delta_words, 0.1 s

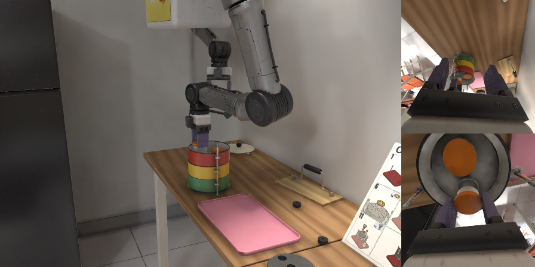R -7 387 1256, 1 100 -1, 31 -1 -95, 50. L 73 258 1532, -3 99 -13, 98 0 -22, 70. Base. Camera 562, 0 27 96, 100 1 0

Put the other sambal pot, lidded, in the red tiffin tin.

R down 19 tipaway 0 close 10 L right 0
